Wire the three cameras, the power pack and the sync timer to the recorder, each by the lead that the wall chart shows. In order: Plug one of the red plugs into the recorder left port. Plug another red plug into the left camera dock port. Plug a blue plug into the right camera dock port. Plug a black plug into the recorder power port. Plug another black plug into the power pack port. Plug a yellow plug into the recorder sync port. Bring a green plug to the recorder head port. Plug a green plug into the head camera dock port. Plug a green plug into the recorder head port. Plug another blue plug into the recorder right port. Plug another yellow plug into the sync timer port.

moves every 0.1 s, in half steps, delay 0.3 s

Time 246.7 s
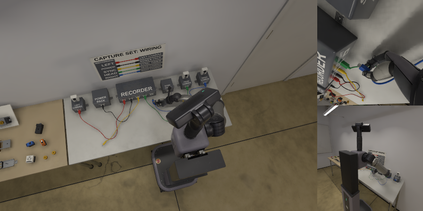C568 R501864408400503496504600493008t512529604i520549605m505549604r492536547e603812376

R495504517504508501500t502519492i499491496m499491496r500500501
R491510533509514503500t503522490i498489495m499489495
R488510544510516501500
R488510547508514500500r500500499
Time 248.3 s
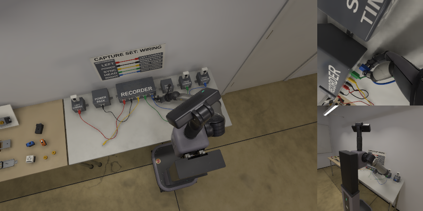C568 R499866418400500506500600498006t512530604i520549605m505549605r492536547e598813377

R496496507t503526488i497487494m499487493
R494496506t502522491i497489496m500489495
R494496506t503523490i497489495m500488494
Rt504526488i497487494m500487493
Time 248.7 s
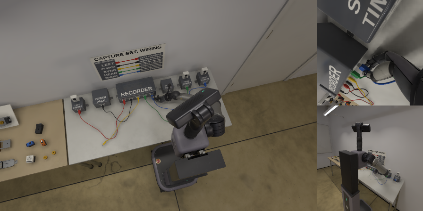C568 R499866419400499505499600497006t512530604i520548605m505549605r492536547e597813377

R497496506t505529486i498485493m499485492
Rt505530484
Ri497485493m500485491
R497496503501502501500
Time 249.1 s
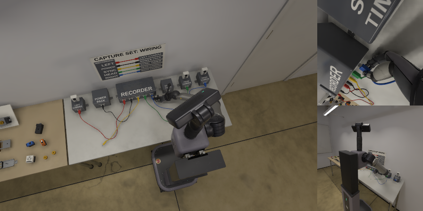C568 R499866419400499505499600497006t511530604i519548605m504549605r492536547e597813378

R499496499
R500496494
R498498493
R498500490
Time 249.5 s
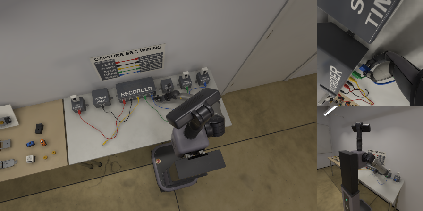C568 R499866419400499505499600497006t512530604i519548605m508549604r492536547e597813377

Rt503524489i498488495m497489494
Rt503521491i499489496m497490495
hold
hold
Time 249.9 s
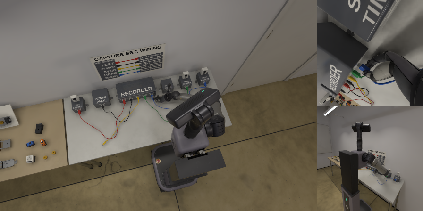C568 R499866418400499506499600498006t513530604i519548605m508548604r492536547e598813377

hold
R500500500497500500500
R499502501
R499500504
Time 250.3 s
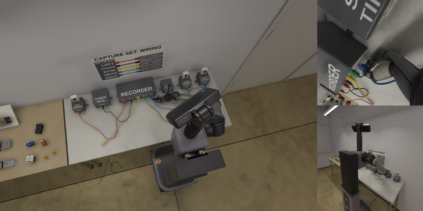C568 R499866417400499506499600498006t513530604i521548605m506549605r492536547e598813377

R496500507
R496500510t503525489i497487494m498487494
R496500510t503522491i497489495m498489495
R496498510t503525489i497487495m498488494
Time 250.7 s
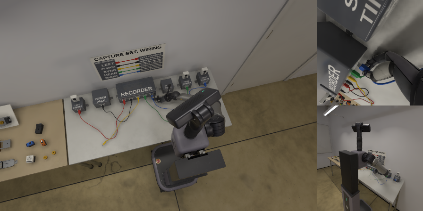C568 R499866418400499506499600496006t513530604i521548605m506549605r492536547e597813377

R496498510t505528487i497486494m499487493
Rt506531484i497485493m500485492
hold
hold
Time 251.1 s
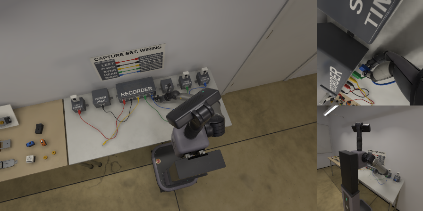C568 R499866419400499505499600496006t512529604i520548605m504548605r492536547e596813378

hold
R497500506
R496500510
R495498517
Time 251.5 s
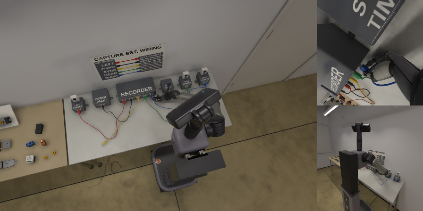C568 R498866420400499505499600496006t511529604i517548605m500547604r492536547e596813378

R493496521
R495496523
R495496523
R495496517t506531484m504486491
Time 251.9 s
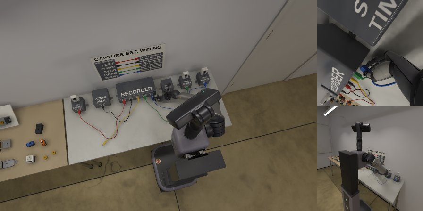C568 R498866420400499505499600496006t510529604i517548605m500547604r492536547e595813378

hold
hold
hold
R496496507e500504497
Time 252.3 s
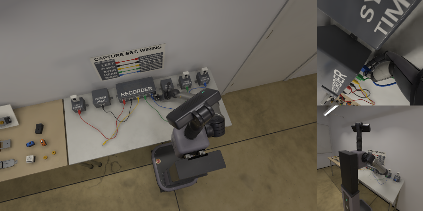C568 R498866422400499505499600496006t510530604i517548605m502548604r492536547e595813378

R497498500
R500500494
R500500492
R500500492
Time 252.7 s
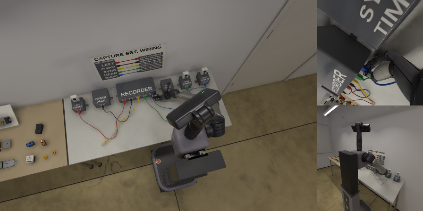C568 R498866421400499505499600496006t510530604i517548605m504548604r492536547e595814378

Rt505527487i500486494m500487493
Rt504523490i500488495m500489495
Rt504526488i499486494m500488494
Rt504529486i497485493m500486493
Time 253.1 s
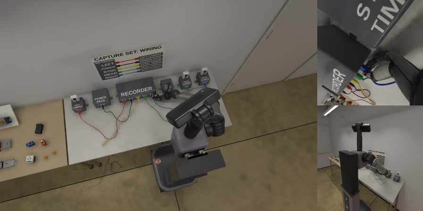C568 R498866421400499506499600497006t512530604i519548605m504548604r492536547e596814378

Rt502524490i497488495m500489494
Rt500508497i498496498m499496498
Rt500499500i500501500m499501500
Rt500498500i500502500m499502500
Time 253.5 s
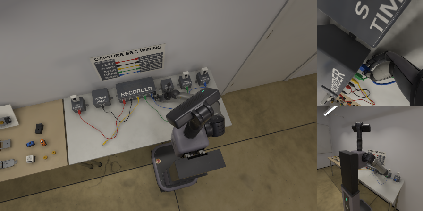C568 R498866420400499506499600496006t513529604i520548605m506548605r492536547e596814377

Rt500497500i500503500m499504500
Rt500496500i500504500m499505500
Rt500495500i500506500m500508500r500499504
Ri500504500m500509500
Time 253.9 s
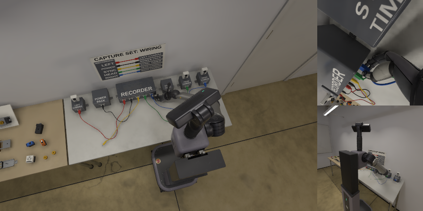C568 R498866421400499506499600497011t513527604i520551605m505550605r492536547e596814377

Rm500510501r500500505
Rm501510501r500499505
R503506497m501511501
R511506500m501511501r500499503
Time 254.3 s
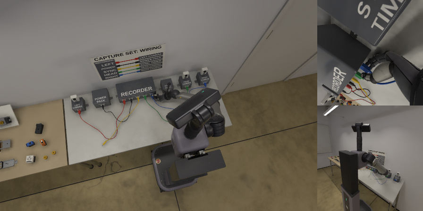C568 R498865421400499506499600497020t513522604i520556605m505553604r492535551e596813378

R524504501m500511501
R542498496500500497500m500511501
R555488486500500492500
R551466461498498482500m500509501e566468500
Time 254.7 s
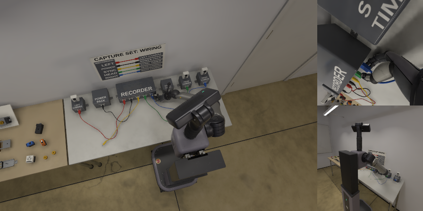C568 R499865420400499506498600496021t513522604i520556605m505556604r492534555e597813378

R541442437497498472500m500506501e564460503
R531424424498500468500m500496500
R528424427499502466500m500492500
R524438440499502472500
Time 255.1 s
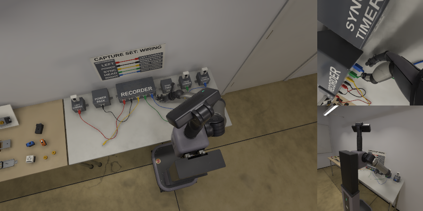C568 R508860415400508505508600495027t513522604i520556605m505566606r492534555e607809378

R519456454498500479500m500496499
R509476473498500487500
Rm500499500
R498496496
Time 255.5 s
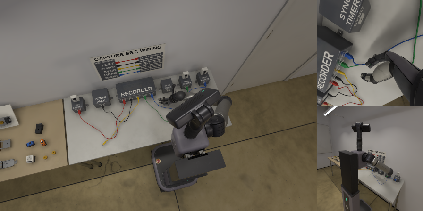C568 R512849404404526506525597494023t513522604i520556605m505558605r492534555e613803379

hold
hold
B500500501
B498503507
B495508517
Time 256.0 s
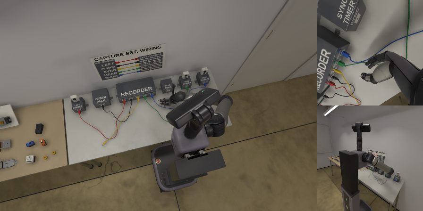C568 R513848403404528506528596494022t513522604i520556605m505557605r492534555e613802379

B492514530
B489519543
B485523555
B482527564
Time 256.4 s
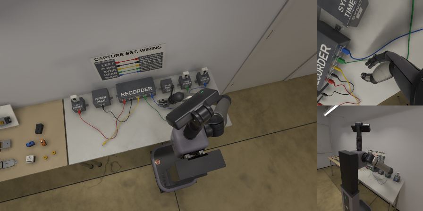C568 R506848399404528501528596495022t513522604i520556605m505557605r492534555e607802380

B481530570
B479533575
B478534579
B478534580
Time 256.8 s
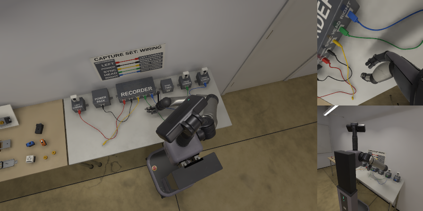C568 R480848380405528484528596500022t513522604i520556605m505557605r492534555e584802379

B478532578
B479531573
B481529567
B484525559
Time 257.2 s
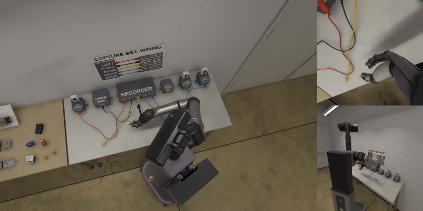C568 R453848350412528463528596507022t513522604i520556605m505557605r492534555e554802373

B487521549
B491516537
B494511525
B497505512
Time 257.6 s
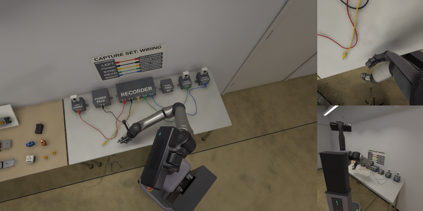C568 R438848322419528448526596512022t513522604i520556605m505557605r492534555e533802363

hold
hold
hold
hold
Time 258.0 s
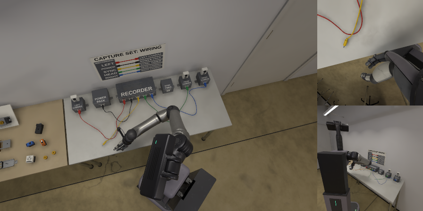C568 R434848315422528444525596513022t513522604i520556605m505557605r492534555e528802360

hold
Ri500501500
Rt499495501i499508502m499494496
Rt499484502i497519502m499483483
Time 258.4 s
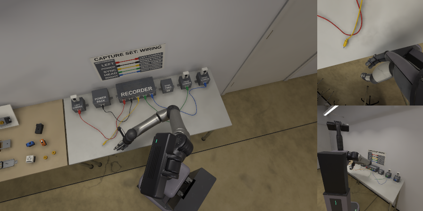C568 R434848315422528444525596513022t513522604i520556605m505557605r492534555e528802360

Rt500474500i496525500m500480469
Rt501474498i496523497m500488466
Ri496514497m501497476
hold
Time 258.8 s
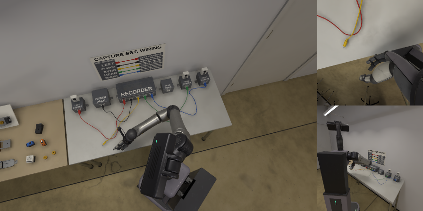C568 R434848316422528444525596513038t512507606i517575607m504540587r492534555e528802360

Rt500497499i498502499m500500496
hold
R496498502503496497500t500508500i499494501
R487496507508484488500t500512497i499489496
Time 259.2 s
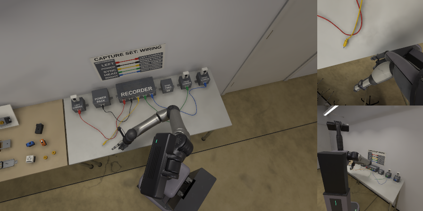C568 R434848316422528444525596513060t513490603i513588604m505537563r492534555e528802360

R478496515517468480500t500514490i500489491
R469496518523454473500t500512487i500491487
R467498521530446468500t500511490i500492489
R467500521536442468500t501511495i501490494
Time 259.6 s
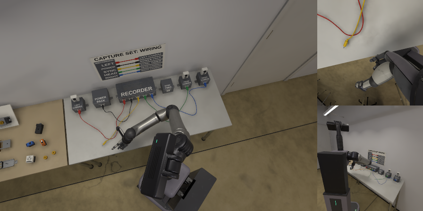C568 R433848317428535439529594519040t513502600i512575602m505536563r492534555e523800361

R468502519540442472500t501510498i501490498e405470475
R468504519542440476500t501505500i501495500e410474469
R469506518545440479500i501495500
R469506518546440483500i501495500
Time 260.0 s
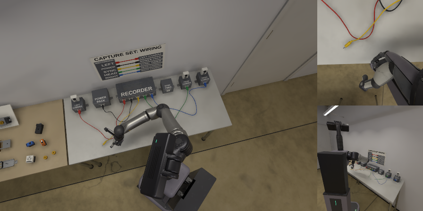C568 R426848319460559430534581548021t514516591i513563591m505536563r492534555e507794359

R471506516548440488500i500496500
R471510513546440492500t500503499
R471512513547440498500t500500499
R472516515545440502500t500504498i501495498m500500499r500500499
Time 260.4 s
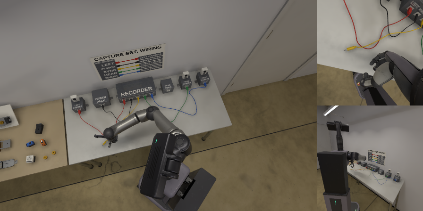C568 R420850321492580440518560578016t514518591i514557592m505536563r492534555e493789352

R473516513544438506500t500501500i500499500m501500500r500499500
R475518515543438510500t500504500i501496499m500500499r500500499
R476520513540436513500t500501501i500502501m500500501r500500501e493498493
R478526515537436516500
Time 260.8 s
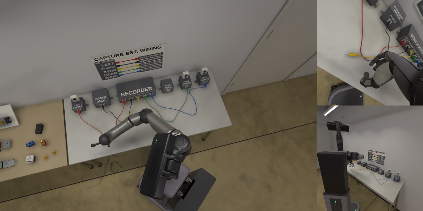C568 R416853322510593465485536592011t514521590i515554591m505536562r492534555e486785347

R478532515530434518500
R476538516520432517500
R478542515512438511500
R481544515506452506500
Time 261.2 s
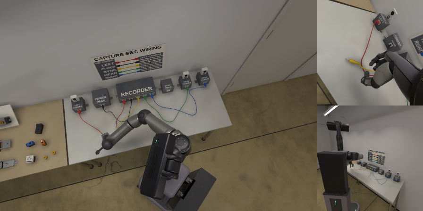C568 R412858324510599491448512584011t514522591i515556592m505536563r492534556e485785346

R486538509503470503500
R493524504
R497510500500494500500
hold
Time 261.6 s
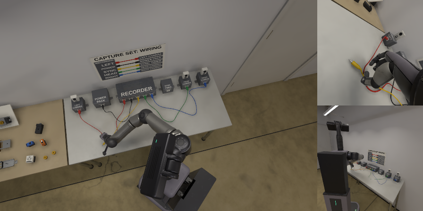C568 R410866326506600499423505564011t514522591i515556592m505536563r492534556e486787347

hold
hold
hold
hold
